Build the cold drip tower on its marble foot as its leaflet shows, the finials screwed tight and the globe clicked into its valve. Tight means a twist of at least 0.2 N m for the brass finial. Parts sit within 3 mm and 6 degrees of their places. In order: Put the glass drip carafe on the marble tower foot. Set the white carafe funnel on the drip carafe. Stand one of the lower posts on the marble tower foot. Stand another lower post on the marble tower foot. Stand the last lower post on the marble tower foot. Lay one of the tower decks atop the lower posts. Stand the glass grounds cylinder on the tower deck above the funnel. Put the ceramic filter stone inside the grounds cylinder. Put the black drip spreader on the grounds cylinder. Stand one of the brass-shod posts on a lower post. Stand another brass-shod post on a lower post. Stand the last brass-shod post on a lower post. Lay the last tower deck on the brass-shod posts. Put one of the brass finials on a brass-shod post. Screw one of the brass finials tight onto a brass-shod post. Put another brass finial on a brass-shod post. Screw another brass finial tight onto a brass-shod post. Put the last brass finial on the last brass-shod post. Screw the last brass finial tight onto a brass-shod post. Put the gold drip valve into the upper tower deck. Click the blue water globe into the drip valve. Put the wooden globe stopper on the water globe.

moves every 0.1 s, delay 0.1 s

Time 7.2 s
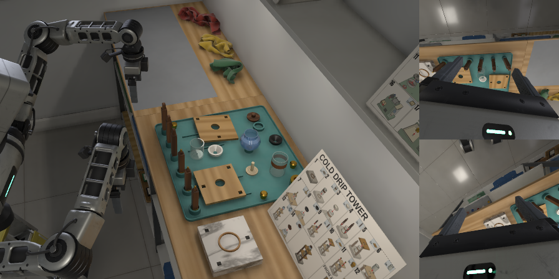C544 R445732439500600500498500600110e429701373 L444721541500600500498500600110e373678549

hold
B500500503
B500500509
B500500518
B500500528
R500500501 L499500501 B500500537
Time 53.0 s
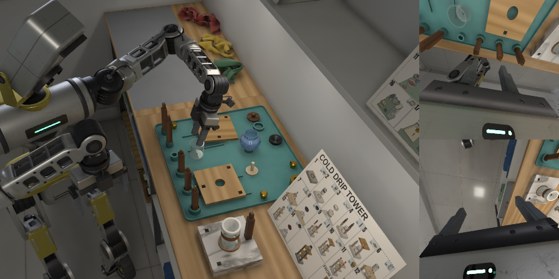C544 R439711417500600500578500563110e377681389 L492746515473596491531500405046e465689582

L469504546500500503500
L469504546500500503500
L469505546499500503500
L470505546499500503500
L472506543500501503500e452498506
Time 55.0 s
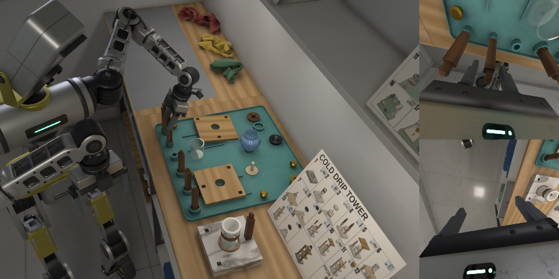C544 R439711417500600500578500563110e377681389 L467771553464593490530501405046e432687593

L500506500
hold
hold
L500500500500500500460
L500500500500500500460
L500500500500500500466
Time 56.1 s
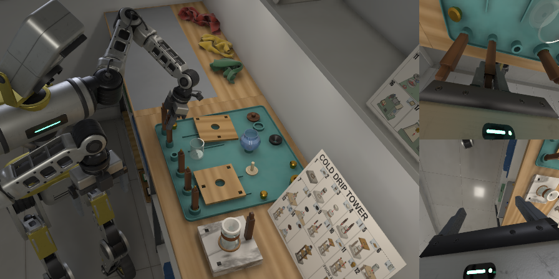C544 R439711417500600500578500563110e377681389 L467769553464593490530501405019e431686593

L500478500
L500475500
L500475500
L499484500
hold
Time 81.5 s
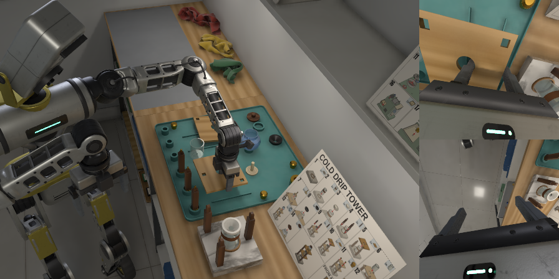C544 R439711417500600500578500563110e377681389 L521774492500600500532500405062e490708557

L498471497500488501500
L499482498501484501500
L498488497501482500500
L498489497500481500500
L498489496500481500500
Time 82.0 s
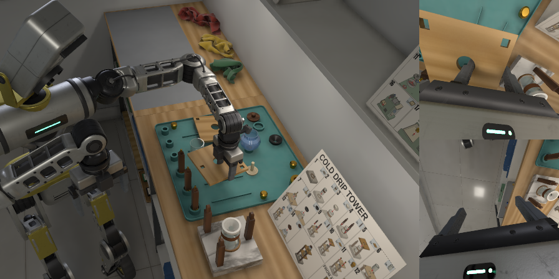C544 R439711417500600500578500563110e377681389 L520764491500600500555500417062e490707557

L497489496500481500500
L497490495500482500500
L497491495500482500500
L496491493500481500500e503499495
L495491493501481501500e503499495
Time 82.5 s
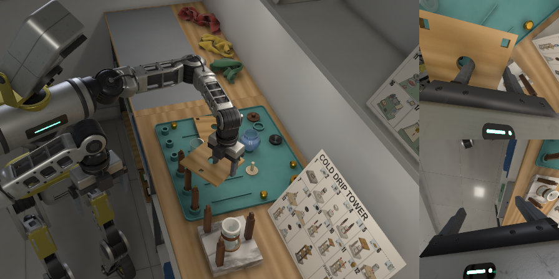C544 R439711417500600500578500563110e377681389 L518758488500600499583500444062e491707555

L495493492500481501500
L495495491500481500500
L494495491500482500500
L494496491500482500500
L494497490500481500500
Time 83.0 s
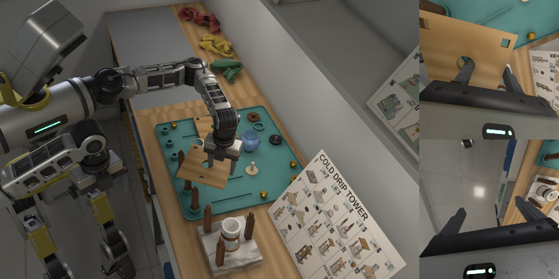C544 R439711417500600500578500563110e377681389 L515755483500600500597500477062e493708552

L494498490500481500500
L495498490500481501500
L495498490500481501500
L496498489500481500500
L496499488500482500500
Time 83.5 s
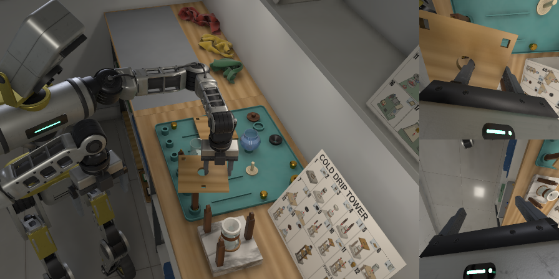C544 R439711417500600500578500563110e377681389 L512754478500600500600500509062e494711547

L497499489500482500500
L498498489500481500500
L499498488500481501500
L500498488500481501500
L500498489500481500500
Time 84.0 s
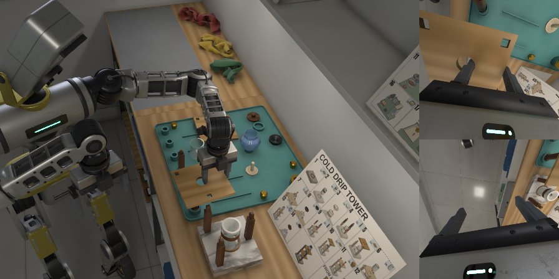C544 R439711417500600500578500563110e377681389 L511754472500600500590500544062e496713540

L501498489500481500500
L502498489500482500500
L503498488499482500500
L504498489499481500500e503499488
L504498489500481500500e502500490
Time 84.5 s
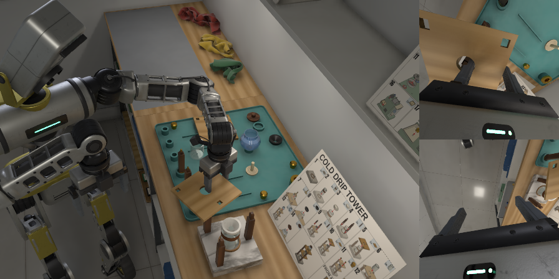C544 R439712417500600500578500563110e377681389 L512753465500600500566500575062e498715534

L504498489500481500500e502501488
L505499490500481500500
L506499490500482500500
L506498490499482500500
L506498490499481500500
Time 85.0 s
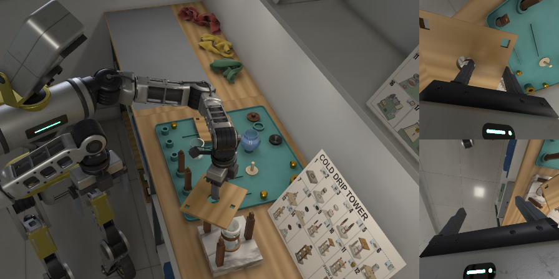C544 R439711417500600500578500563110e377681389 L515752460500600500539500592062e498716527

L506498490500481500500
L505499490500482500500
L506500490500482500500
L506501490499481500500
L505502490499481500500
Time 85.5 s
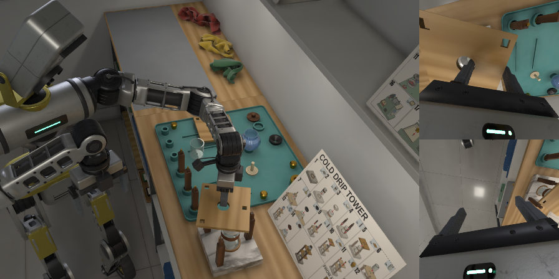C544 R439711417500600500578500563110e377681389 L518752455500600500504500600062e499717521

L505505492500481499500
L504507494500482499500
L502508497500486500500
L500508499499490500500
L500505500499495500500
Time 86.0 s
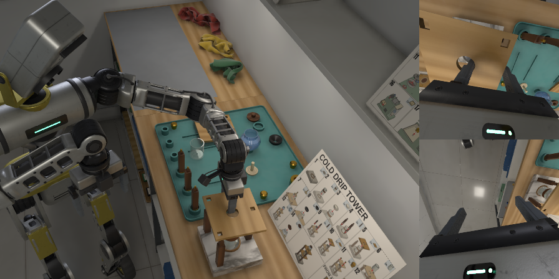C544 R439711417500600500578500563110e377681389 L520756451500600500471500596062e498719518

hold
L500499500500500500500
hold
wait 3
L499499500
hold
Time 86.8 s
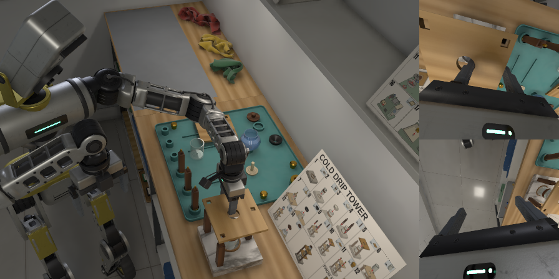C544 R439711417500600500578500563110e377681389 L520756452500600500470500595062e498719518

hold
hold
L500501500
L500503500
L500505500
L500505500
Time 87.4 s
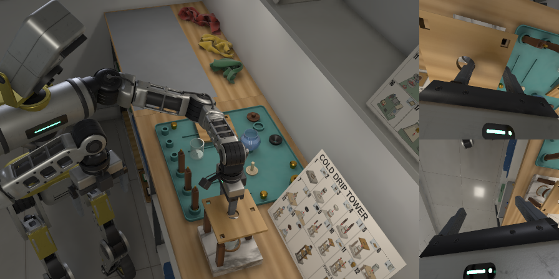C544 R439711417500600500578500563110e377681389 L520758452500600500470500595062e498719518

L500505500500500499500
L500505500
L500504500
L500504500
L500504500
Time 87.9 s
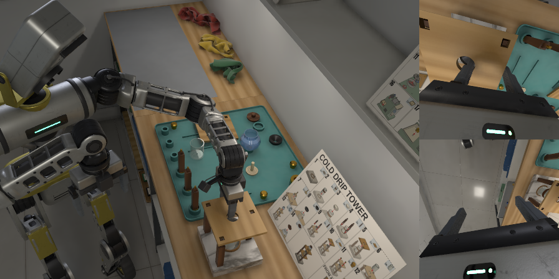C544 R439711417500600500578500563110e377681389 L520761452501600500470500595062e498720519

L500505500
L500505500
L500504500
L500504500
L500505500
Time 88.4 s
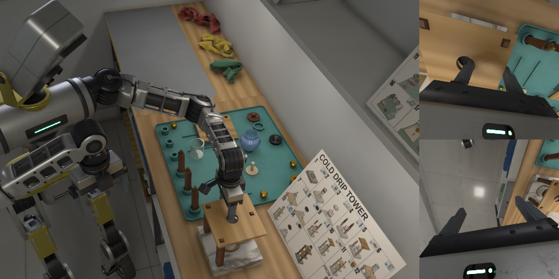C544 R439711417500600500578500563110e377681389 L520763452501600500470500595062e497721519

L500505500
L500504500
L500504500
L500503500
hold
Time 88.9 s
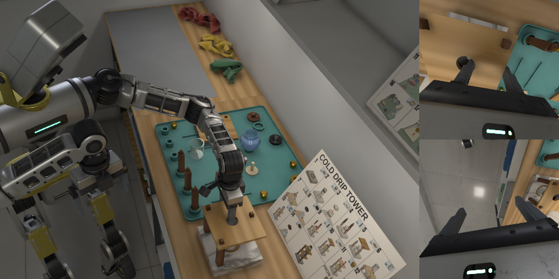C544 R439711417500600500578500563110e377681389 L520765452500600500470500595062e497722519

hold
L500502500500500500515
L500501500500500500511
L500501500
hold
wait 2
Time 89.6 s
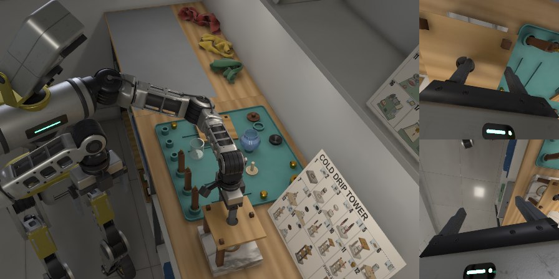C544 R439711417500600500578500563110e377681389 L520766452500600500470500595073e497722519

L500491500e502493500
L499482502
L496478513500501500500
L492482526500503500507
L489492539500504500500
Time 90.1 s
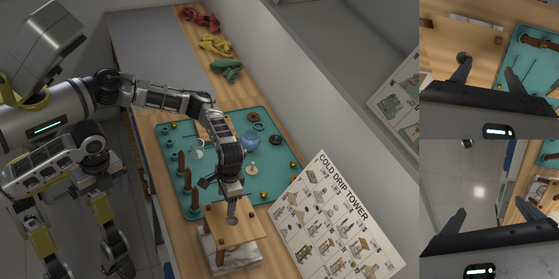C544 R439711417500600500578500563110e377681389 L517757459501600500473501596080e498719525

L487502548500504500500
L486507551500504501500
L485508551500504501500
L485508551501504501500
L485508551501504500500
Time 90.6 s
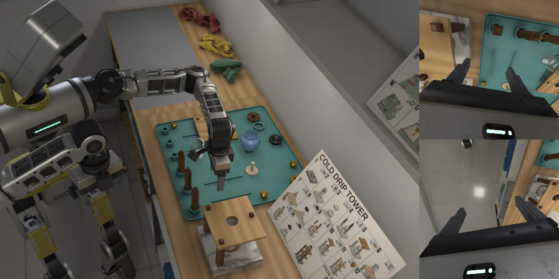C544 R439711417500600500578500563110e377681389 L511760484501600500479500598080e491710554

L485508551500504500500
L485508551500505501500
L486507551500505501500e466456533
L486507551500504501500
L486507551500504500500
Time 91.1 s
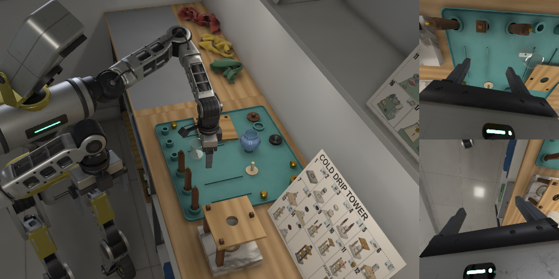C544 R439711417500600500578500563110e377681389 L502765515500600499489501599080e474686574

L485508551501504500500
L485508550501504500500
L487509547500504501500
L491512535500503501500
L494515521500502500500
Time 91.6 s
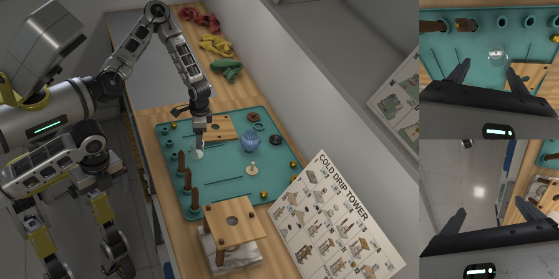C544 R439711417500600500578500563110e377681389 L496771538500600499495501600080e457672581

L497510509
L500503503
hold
hold
hold
hold
